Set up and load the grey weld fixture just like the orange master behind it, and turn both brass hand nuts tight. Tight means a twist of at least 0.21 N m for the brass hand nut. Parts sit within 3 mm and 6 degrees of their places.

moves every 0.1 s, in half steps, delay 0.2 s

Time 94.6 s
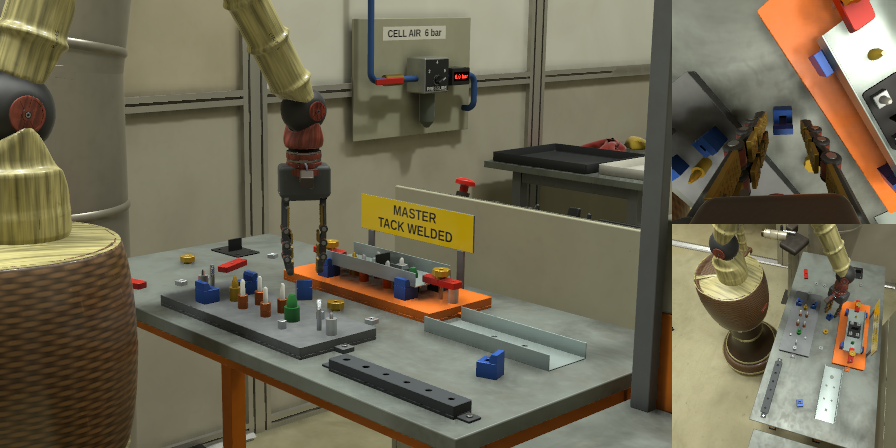C512 R484620726500600499599501513042e434467684

R501534497
R499524498
R499514498
hold
hold
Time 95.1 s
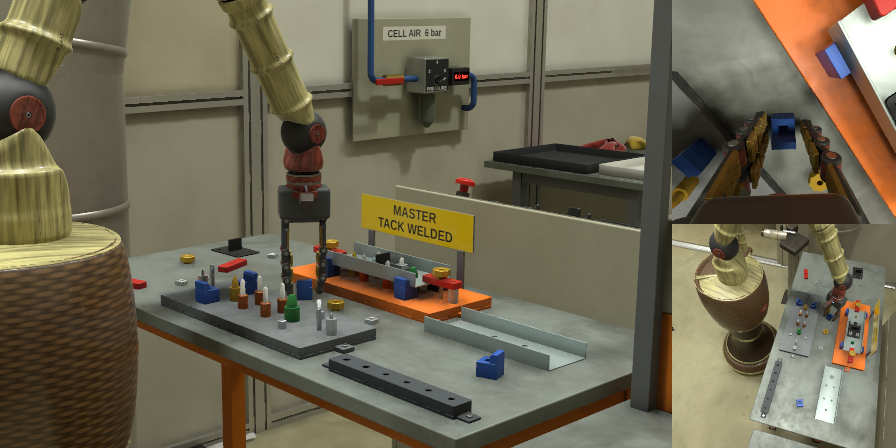C512 R484629726499600499599501513042e438473687

hold
R501498497500502500479
hold
hold
R498496497
hold
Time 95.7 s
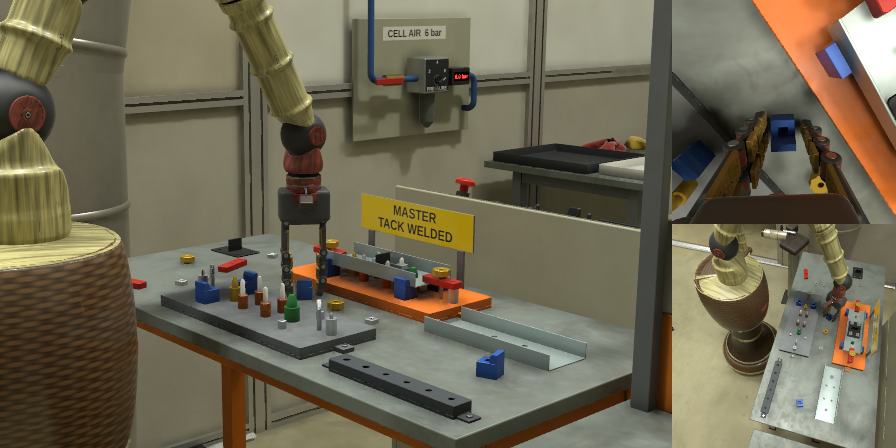C512 R484630726499600499599501512041e438473687

hold
hold
hold
R499484498500500500492
R499460498
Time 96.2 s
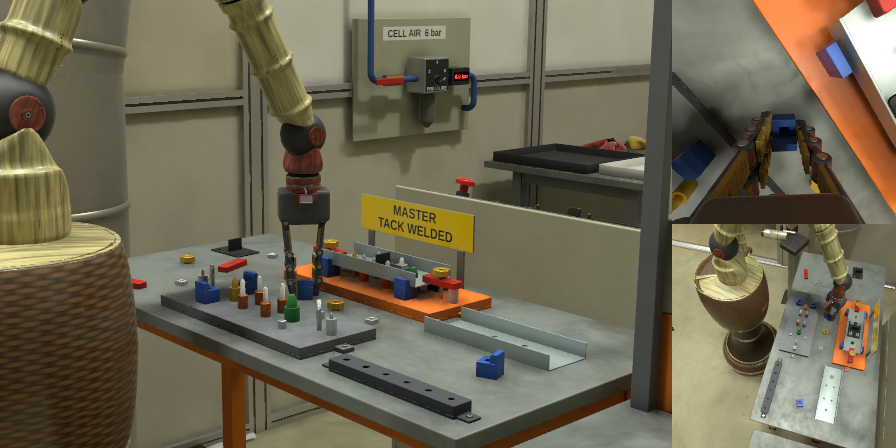C512 R484630726499600499599501512028e438473687

R499440498
R498434497
R498446497
R501464497
R501482497
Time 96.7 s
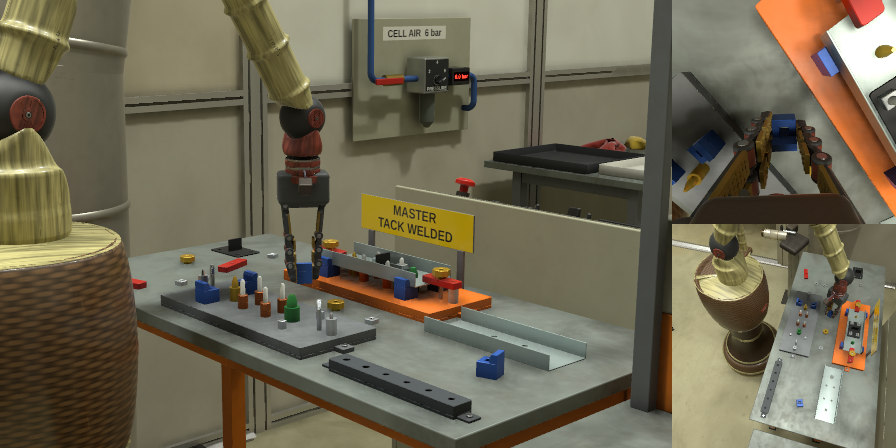C512 R483619726500600499599500512028e433466683

hold
R499494498
R499494498
hold
R496486473502504499500
